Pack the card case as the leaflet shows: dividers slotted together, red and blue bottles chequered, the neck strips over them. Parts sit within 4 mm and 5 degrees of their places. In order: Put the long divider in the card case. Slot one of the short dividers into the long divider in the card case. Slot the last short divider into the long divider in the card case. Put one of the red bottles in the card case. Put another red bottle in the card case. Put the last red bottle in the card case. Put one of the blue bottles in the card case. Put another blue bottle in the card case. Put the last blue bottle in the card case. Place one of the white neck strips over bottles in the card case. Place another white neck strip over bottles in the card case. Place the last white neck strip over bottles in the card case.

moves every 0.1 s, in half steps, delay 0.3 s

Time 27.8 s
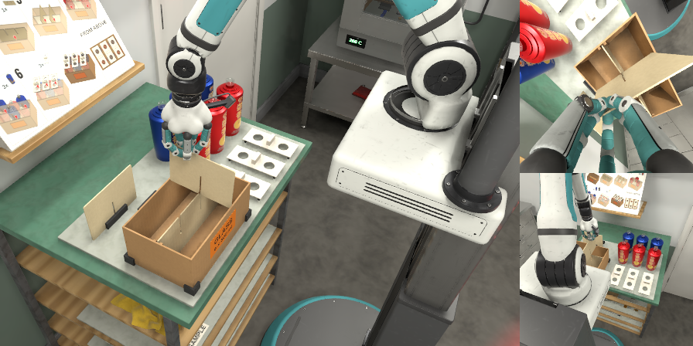C544 R472678451495600507452504412005t500494645i508499647m506511645r495511645l494499649e533532439

hold
R498518504498500497500
R493538507494500492500
R495548506
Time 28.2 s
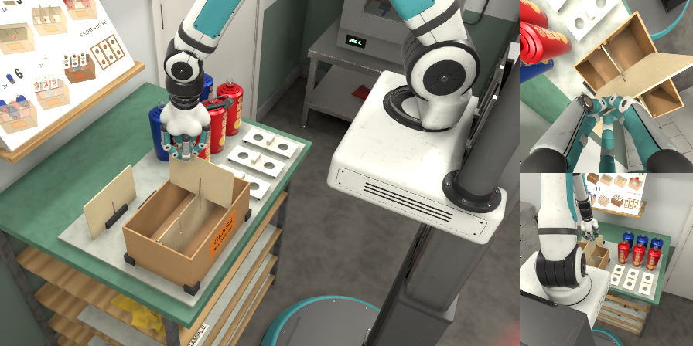C544 R471679451496600507452504412005t500494645i508499647m506511645r495511645l494499649e532533440

R499552503499500498500
R503560501
R504566499
R506564501
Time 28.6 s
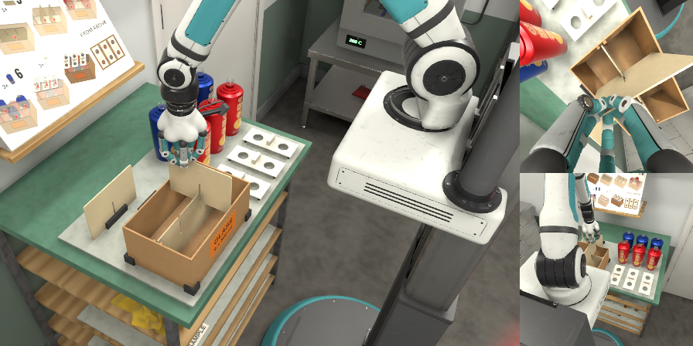C544 R470688452500600504453504412005t500494645i508499647m506511645r495511645l494499649e524540442

R503554501
R503538501
R503524501
R504512502
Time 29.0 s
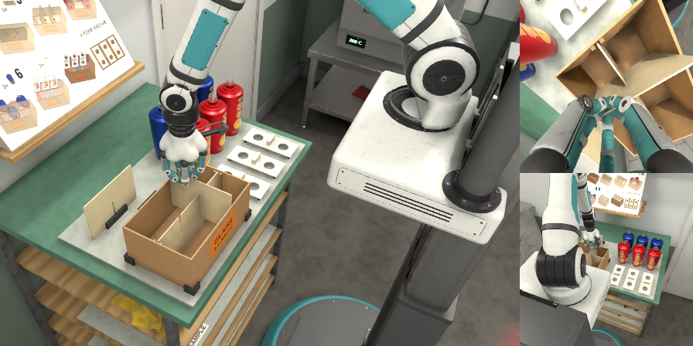C544 R470702452501600505453504412005t500494645i508499647m506511645r495511645l494499649e516550443

hold
R503498501
hold
Ri463511462m479469467r519469468l541511458
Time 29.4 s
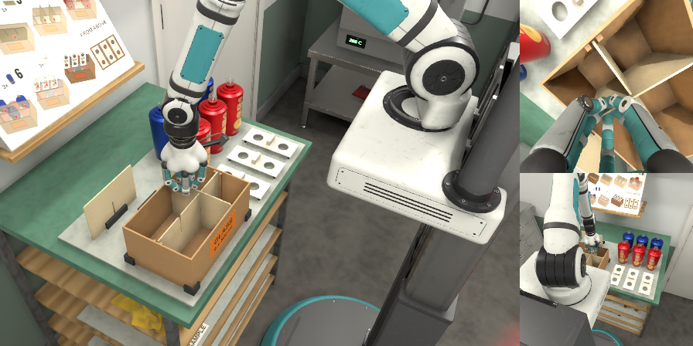C544 R470707452500600505453504412005t500494645i508499647m506511645r495511645l494499649e515553443

Rt500518485i472508474m484476477r514476478l531508472
R501500502t500500496i493501492m496492494r503491494l506500492
Rt500487501i510496499m505504501r494504501l487495499
Rt500488501i512496500m507507502r493507502l487496498
Rt500491502i511498502m507508503r492507503l489497500
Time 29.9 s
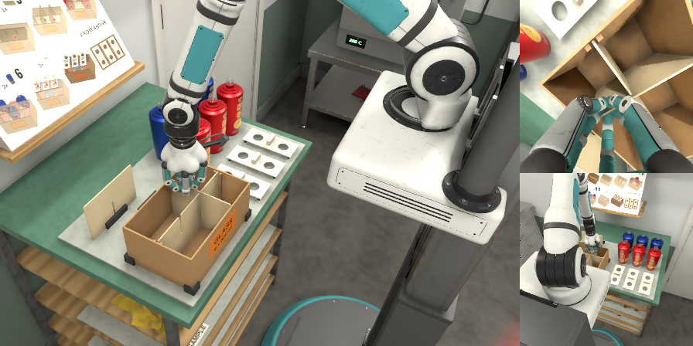C544 R470707452500600505453504412006t500491645i508497646m506511645r494511644l493498648e514553443

Ri507498502m504505502l493498500
Ri503499501m501501501r499501501l497499501
Rm500499500r501500500
Rm499499499
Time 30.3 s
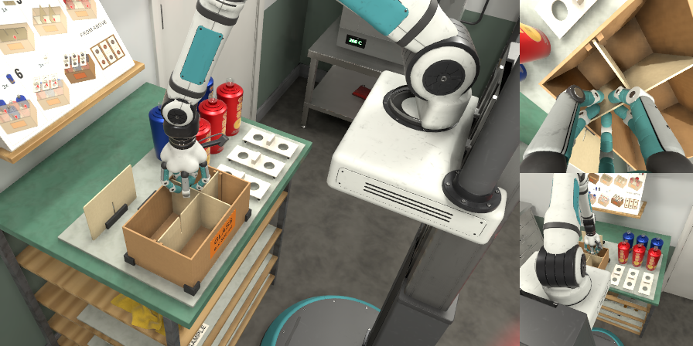C544 R470707452500600505453504412027t500479646i518494646m513518647r487517647l481494646e514553443

hold
Ri503499501
hold
R506486501t500496500i507498501m502503500r498502500l497499500
R506464501t500493500i512497501m504506500r496505499l494498499
R503442501500504500500t500490500i513496501m506508501r494507500l491497500
R500428500500510500500t500493500i507498500m505506500l493498500
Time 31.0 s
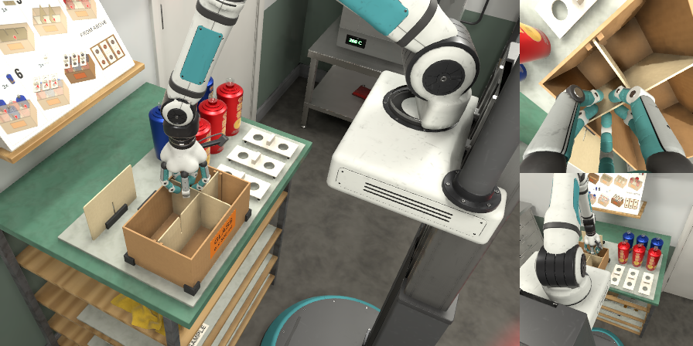C544 R470707452500600505453504412028t500478647i520493646m513518646r487518647l479493647e515552443

R498430501500518500500i502499499
R497444502500528500500r499502500
R491460504497534499500i499500500
R482468505497536499500
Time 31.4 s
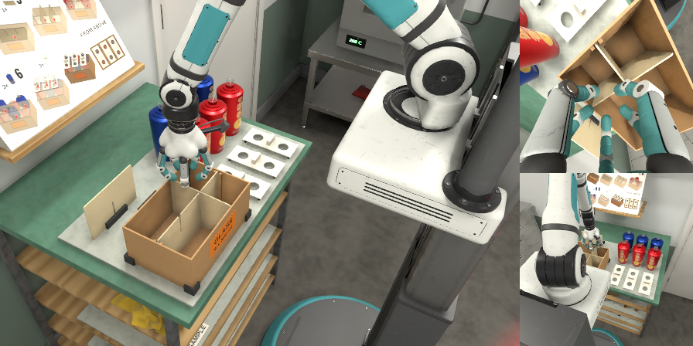C544 R470693452500600505446504416046t500469647i531490647m518525646r482524647l471491647e522543442

R475474505500538500500
R468486507500538500500
R466498507498536501500
R465506509498536501500
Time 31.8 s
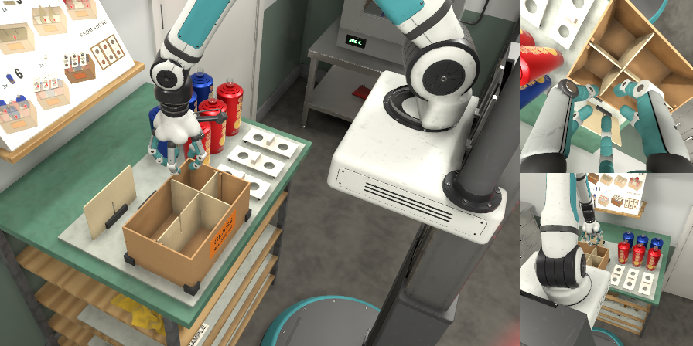C544 R466685453502600504425504434047t500469647i530490647m519525646r481525647l470490647e524540442

R467512508498536501500
R468514507499536503500
R466514507499536503500
R466514507498536501500
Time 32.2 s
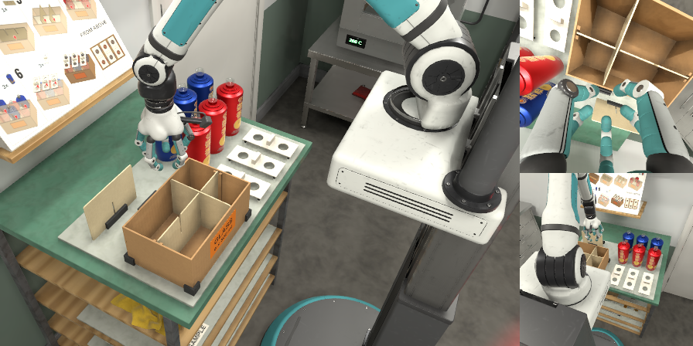C544 R458687454502600502409503458047t500469647i530490647m519525646r481525647l470490647e520545443

R468516507498536501500
R468516507501536502500
R468514507501536502500
R467514508499536503500
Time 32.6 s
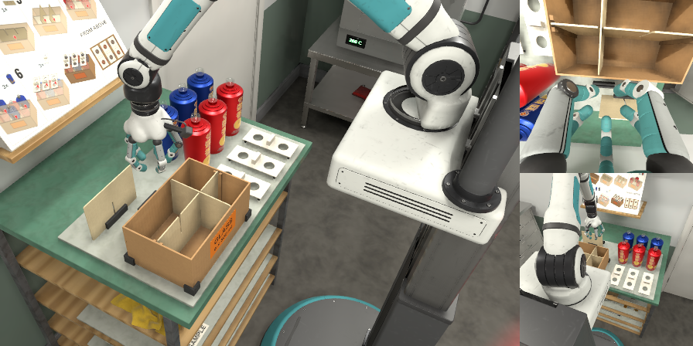C544 R449690455502600501401502485047t500469647i530490647m519525646r481525647l470490647e516551444

R467514508499536503500
R468514507499536503500
R468514507499536503500
R467512508499536503500
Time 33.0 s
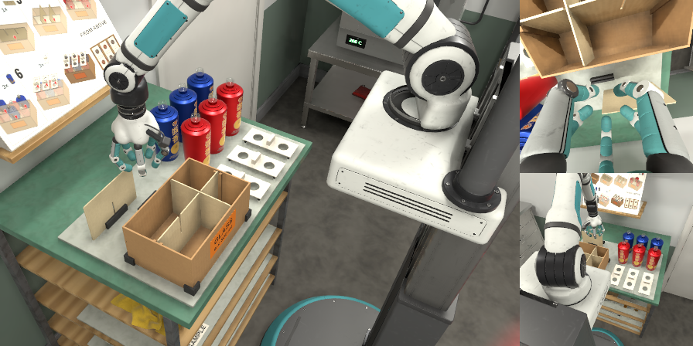C544 R441694457501600501401501513047t500469647i530490647m519525646r481525647l470490647e512558445

R464512508500532500500
R461510507500526500500
R470508506499516503500
R488502503
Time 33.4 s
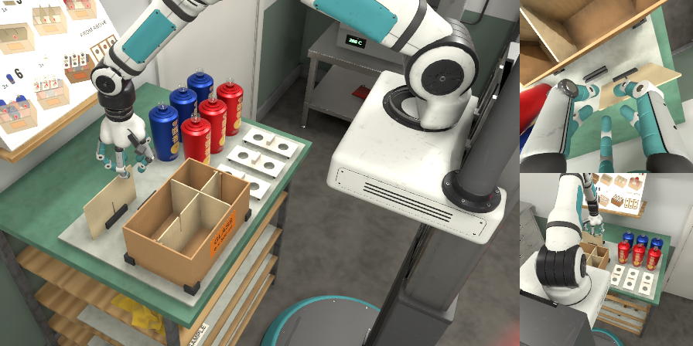C544 R433697458501600500408501539047t500469647i530490647m519525646r481525647l470490647e508566446

hold
hold
R504498502500500500500
hold
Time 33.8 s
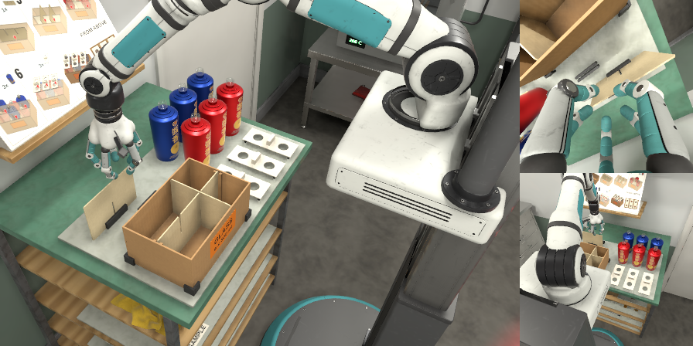C544 R429699459500600500411500545047t500469647i530490647m519525646r481525647l470490647e506570446

R503498501
R503506501t500503500i496501500m498498500r502497500l503501500
R503520501t500505500i495502500m497497500r503496500l505502500
R503530501t500505500i495502500r503496500
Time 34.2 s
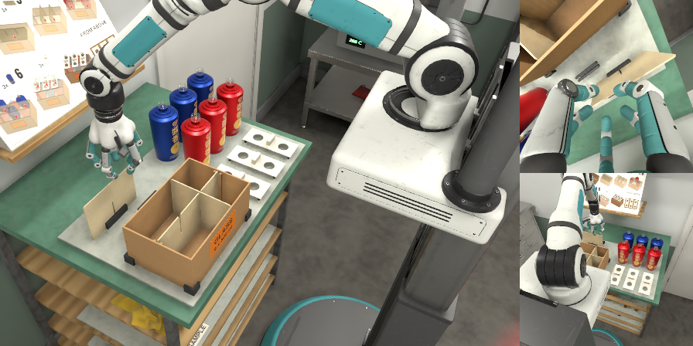C544 R429699459500600500411500546047t500469647i530490647m519525646r481525647l470490647e506570446

R503530501t500505500i495502500m498497500r503496500l505502500
R504526502t500505500i495502500m498497500r503496500l505501500
R504518502t500505500i495502500m498496500r503496500l505501500
R503510501t500505500i495502500m498496500r503495500l505501500
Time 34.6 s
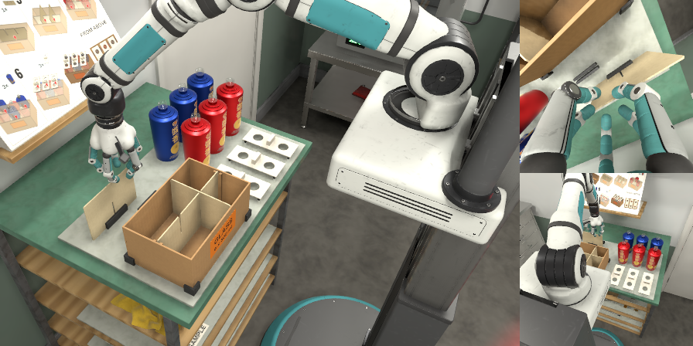C544 R429705459500600500411500545037t500474647i525492647m516522646r484521647l475492647e505575447

Rt500505500i494502500m497496500r503495500l505502500
Rt500505500i494501500m497497500r504495500l505502500
Rt500505500i494502500m497497500r504495500l505502500
Rt500505500i494502499m497496500r504495499l506502499
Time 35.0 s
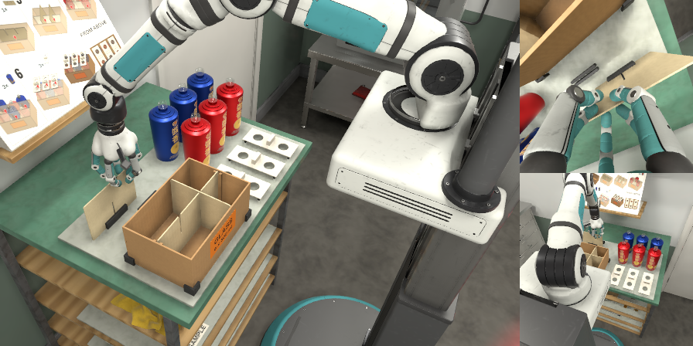C544 R429708459500600500411500545026t500481647i519494647m514518646r488516647l481494647e504577447

Rt500505500i494502499m497496500r504495499l506502499
Rt500505500i494502499m497496500r501499499l506502499
Rt500505500i494502500m497496500l505502500
Rt500506499i494502499m497496500l506502499
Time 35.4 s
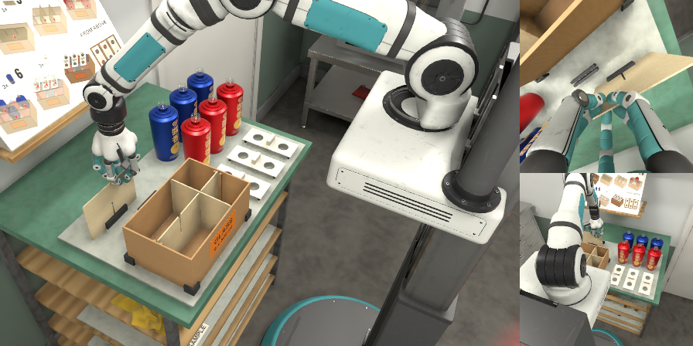C544 R429708459500600500411500545014t500487647i513496647m510514647r492512647l487495647e504577447

Rt500507499i492503501m500500499l507502500
Rl508503501
Rt500509494i486504491m493489493r506490494l513504492
Rt500520486i472508476m484476483r515478483l526508478
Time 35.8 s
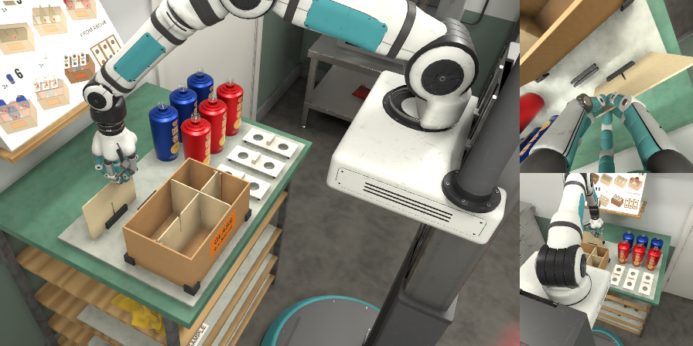C544 R429708459500600500411500545012t500490648i510497650m508513648r492513647l489497649e504577447

Rt500528477i462511460m478467469r522468469l537511461
Rt500530475i460512457m477466465r522467465l539512459
Rm478467465
Rt500528477i461512459l538511461
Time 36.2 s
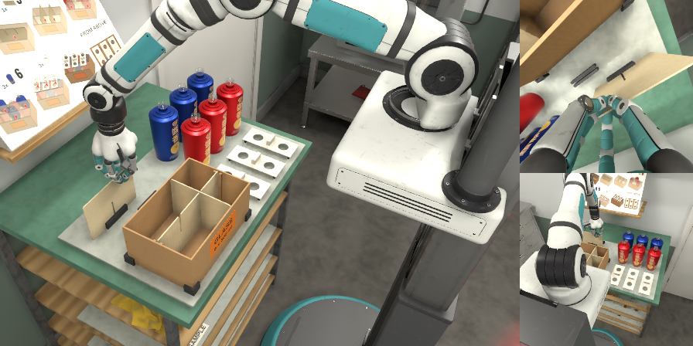C544 R429708459500600500411500545005t500493646i508498648m506511646r494511646l492498647e504577447

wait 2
R503482501
R503464501
R503446501
R503434501500496500500
R504434499500482500500
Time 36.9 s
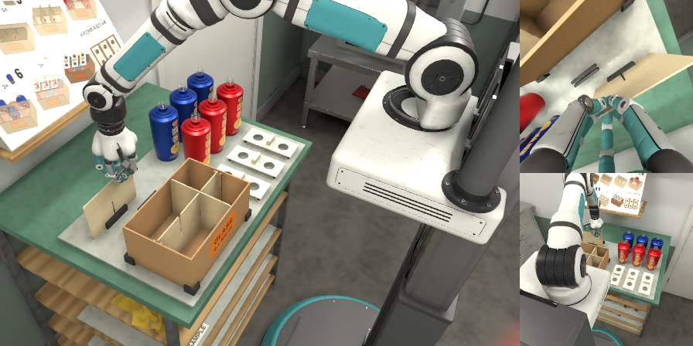C544 R429706459500600500411500545004t500494646i508498648m506510645r494510645l492498647e505574447

R506442498502470499500
R506448498502466499500
R508452497501464497500
R509454496501464497500
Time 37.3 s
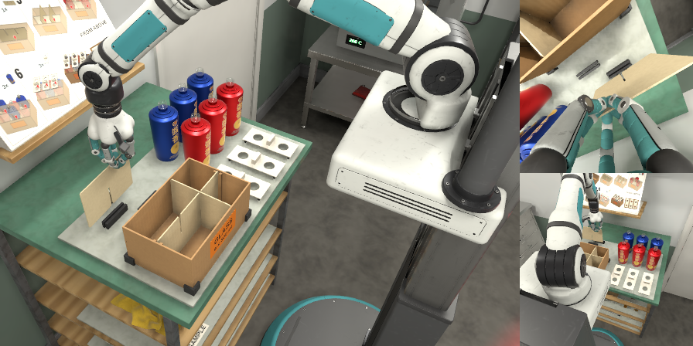C544 R429692459500600500407500537004t500494646i508498648m506510645r494510645l492498647e508565446

R508456494502466499500
R513458491502466499500
R516458489502464499500
R520460486501464497500
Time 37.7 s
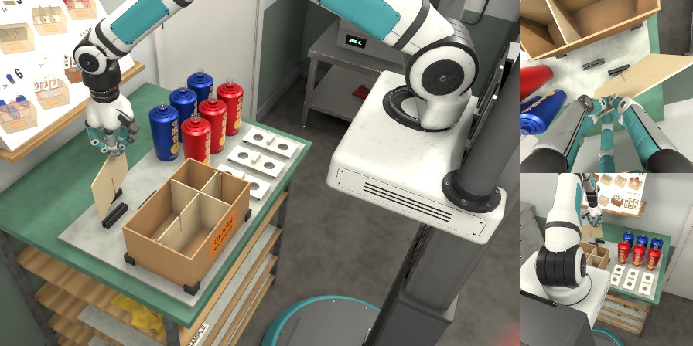C544 R430682458501600501401501511004t500494646i508498648m506510645r494510645l492498647e512558444

R525464483501466497500
R530474480502466499500
R532480476502464499500
R534488472502464499500
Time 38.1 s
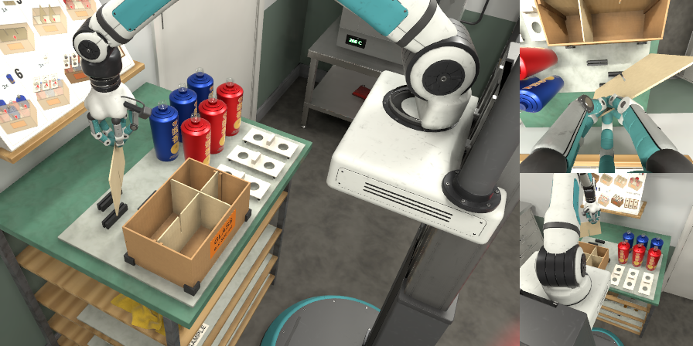C544 R434674455502600503401502483004t500494646i508498648m506510645r494510645l492498647e516551442

R537494472502466499500
R537496472502466499500
R537496472502466499500
R537498472503466501500
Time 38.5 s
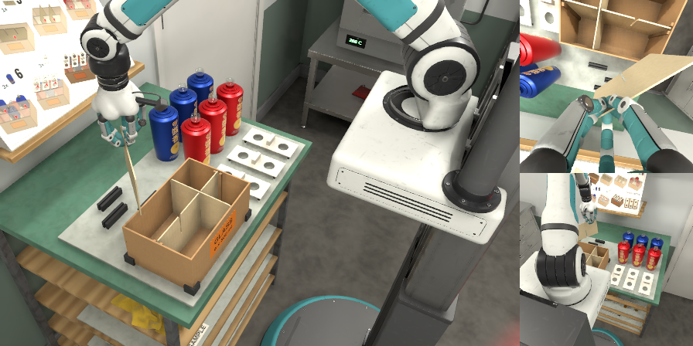C544 R440670449502600505410503457004t500494646i508498648m506510645r494510645l492498647e520544439

R537498472502464499500
R536498471500464500500
R537500472500466500500
R537500472503466501500
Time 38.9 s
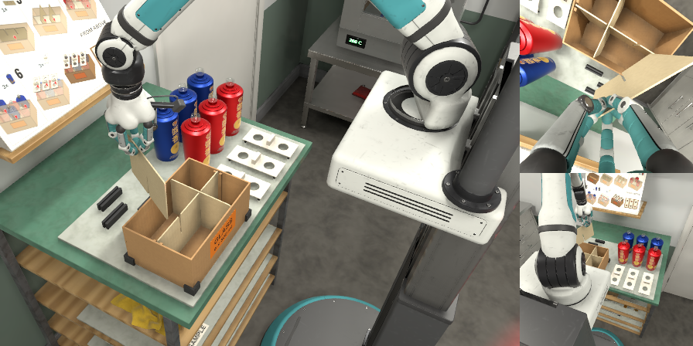C544 R448670443500600507424505435004t500494646i508498648m505510645r494510645l492498647e525539435

R537502472503466501500
R538502471500474500500
R535502473500482500500
R523500484
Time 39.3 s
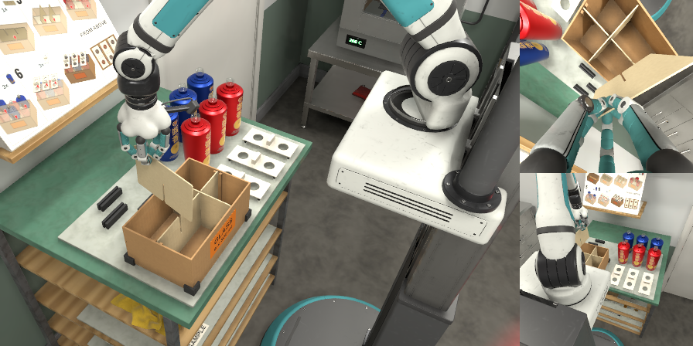C544 R455671437498600508445506417004t500494646i508498648m505510645r494510645l492498647e529535432

hold
R503498501
hold
hold
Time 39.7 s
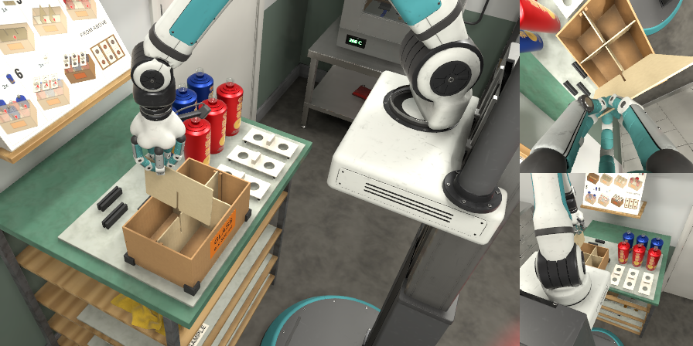C544 R461671432497600508454506411004t500494646i507498648m505510645r494510645l492498647e531533430

hold
R501502502497500499500
R501506504494498499500
R502508503494498499500
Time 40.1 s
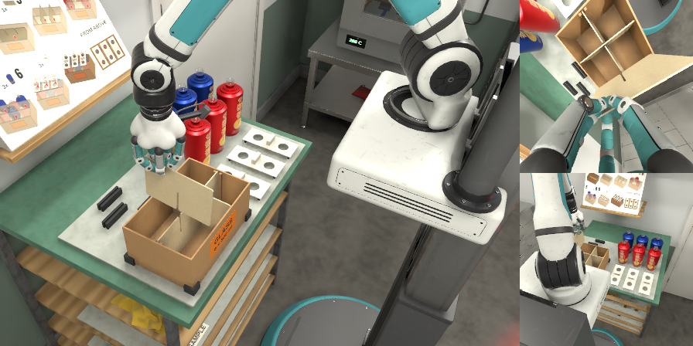C544 R461671432497600508454506411004t500494646i507498648m505510645r494510645l492498647e531533430

R503510501
R503510501
R503508501
R506508501
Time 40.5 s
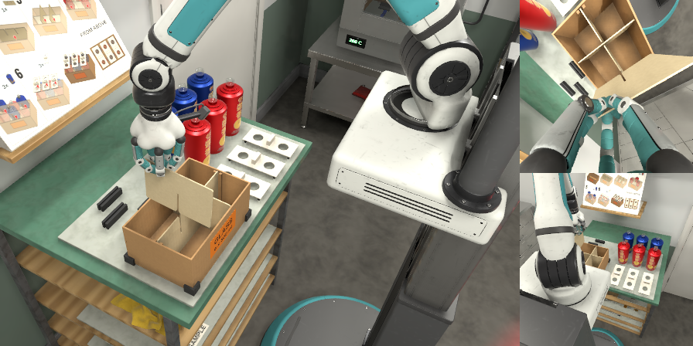C544 R461674432498600505455503411004t500494646i507498648m505510645r494510645l492498647e530534431

R509506499
R509506499
R504508499
R503508501
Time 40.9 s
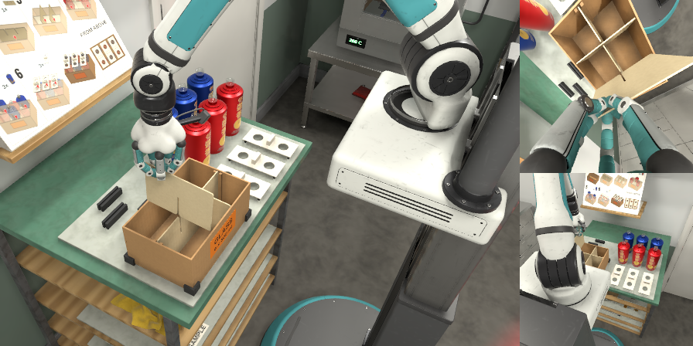C544 R461676432498600505455503411004t500494646i507498648m505510645r494510645l492498647e529535431

R501508502499500498500
R501508502
R501504502
R502500503
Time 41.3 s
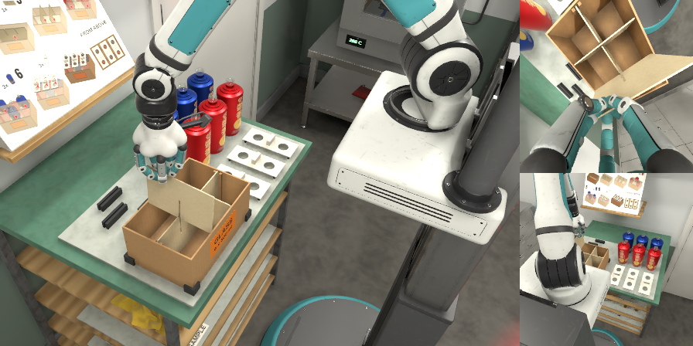C544 R461678432498600505455503411004t500494646i507498648m505510645r494510645l492498647e527537431

R504498502
hold
hold
R499510503498500497500
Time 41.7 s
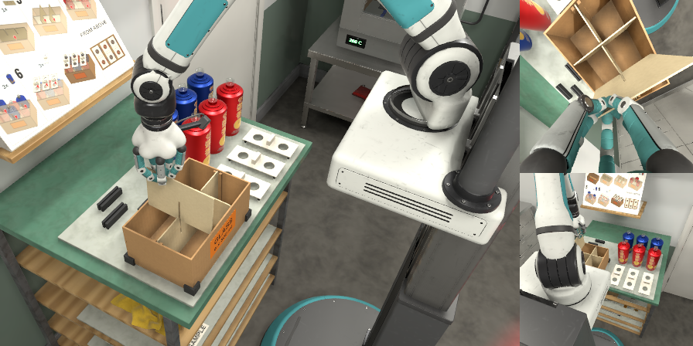C544 R461679432499600504455503411004t500494646i507498648m505510645r494510645l492498647e527537431

R492528506496500491500
R493542507496500491500
R498550504
R503556501
R504564499
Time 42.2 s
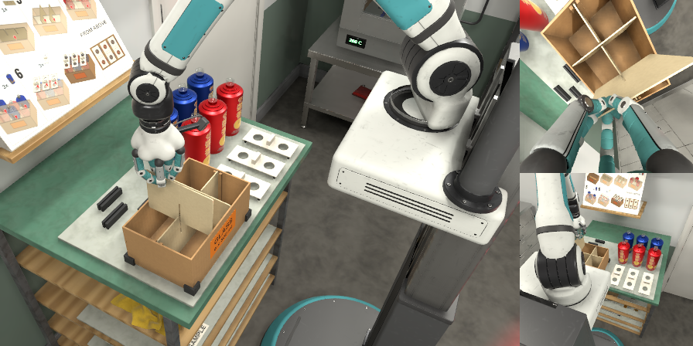C544 R460683432503600503455504411004t500494646i507498648m505510645r494510645l492498647e521543432

R504566499
R503560501
R503546501
R504530502
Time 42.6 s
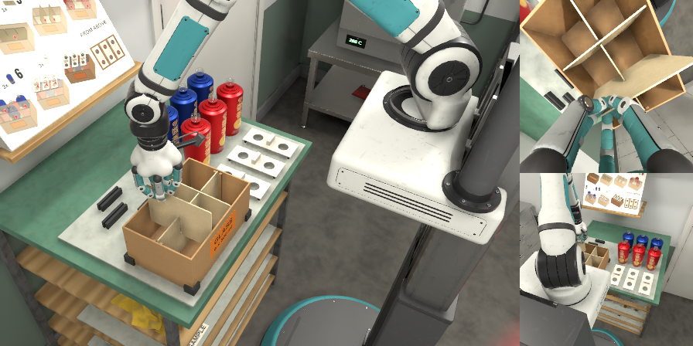C544 R460697433504600502455504411004t500494646i507498648m505511645r494510645l492498647e514552432

R504516502
hold
hold
R503498501i461512460l538511462
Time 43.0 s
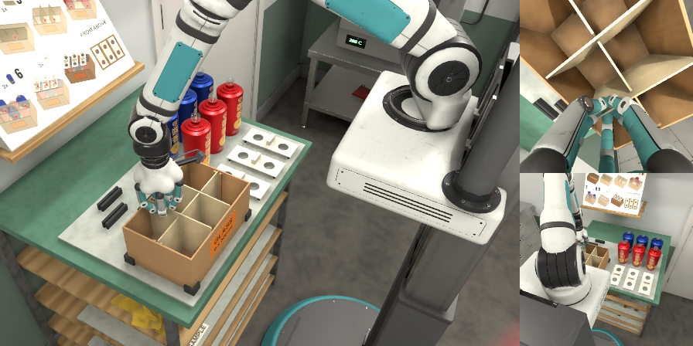C544 R460707433504600502455504411004t500494646i507498648m505511645r494510645l492498647e511557432

Rt500523481i465510466m481471471r519472472l533510467
R503500501t500508492i483505484m491484487r509485488l516504485
R503500501t500491500i505498497m503501499r497501499l495498497
Rt500487501i512496499m507507501r493507501l488496500
Rm508508502r493508502
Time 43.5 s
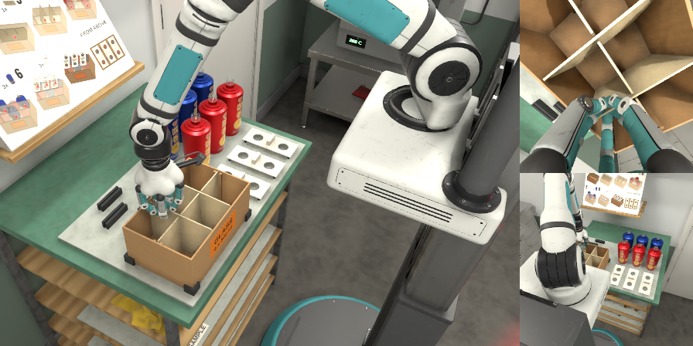C544 R460707433504600502455504411005t500492645i508497647m506510645r494510645l492497646e511558432

Ri510498502m507507503r493507503l491498502
Ri504499501m502503501r498503501l496499501
Rm499500500r500500501
Rm499499500r501499500
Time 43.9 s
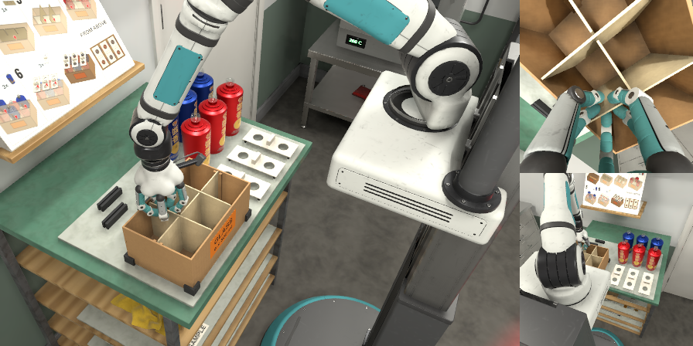C544 R460708433504600502455504411026t500480646i519494646m513517646r487517646l481494646e511558432

hold
R501494502t500498500i502499500m501501500r500501500l497499501
R503476501t500494500i505498500m503504500r497504500l492498501
R503454501t500491500i508497500m505507500r495507500l488497500
R503434505t500490500i510497500m506508500r494508500l489497500
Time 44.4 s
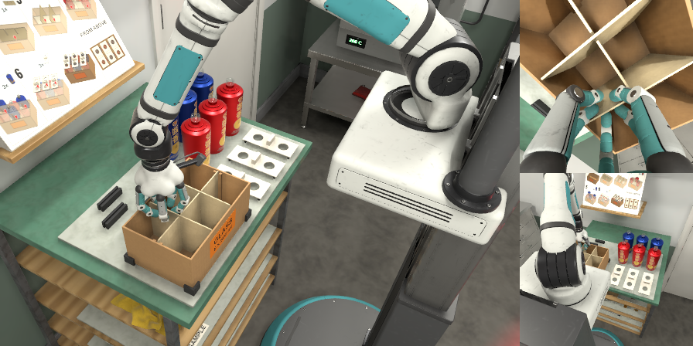C544 R460707433504600502455504411027t500479646i520493647m513518647r487518647l480493646e511558432

R506422515l494498500
R511428544500504500500
R515442572500508500500
R519464591500518500500
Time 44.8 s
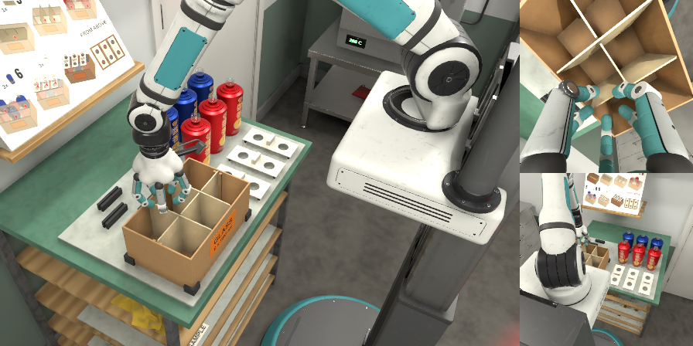C544 R460694434504600502455504411047t500468646i530490646m518525647r482525647l469490647e517548433

R519480598498530501500
R519486601498536501500
R520486600501536502500
R522488599501534502500
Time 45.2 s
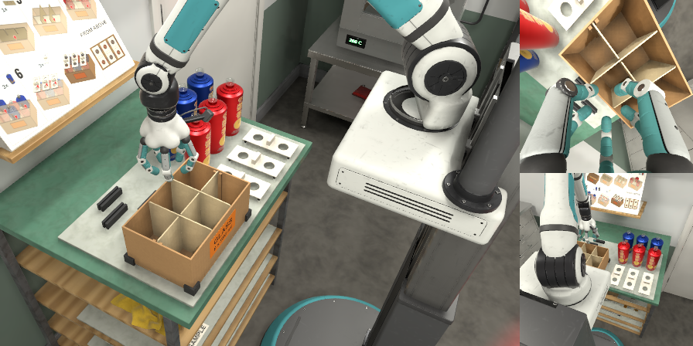C544 R463685453503600501443503418050t500467646i532490647m519527647r481527647l468490647e523542443

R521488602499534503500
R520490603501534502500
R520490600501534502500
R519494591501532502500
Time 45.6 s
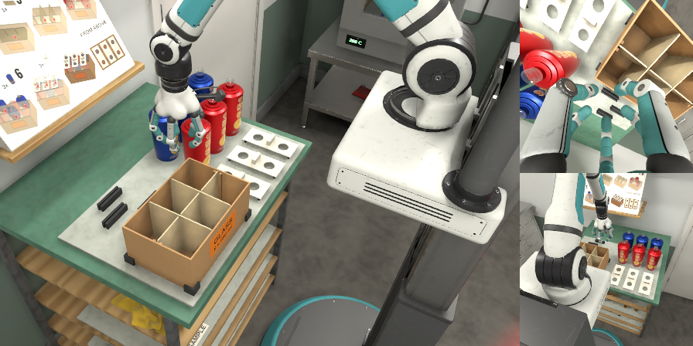C544 R467683475502600500423501436050t500467646i532490647m519527647r481527647l468490647e527541454

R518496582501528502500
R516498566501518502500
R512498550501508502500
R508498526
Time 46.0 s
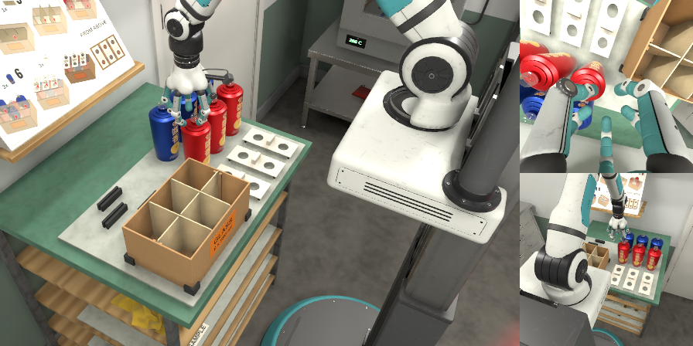C544 R470682496501600499410500457050t500467646i532490647m519527647r481527647l468490647e529543464

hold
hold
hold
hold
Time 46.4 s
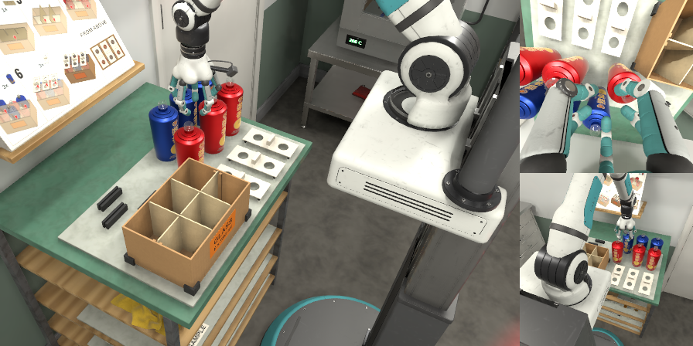C544 R472682502500600500408500460050t500467646i532490647m519527647r481527647l468490647e530544467

R494496480
R486494459
R486496451
R491500458
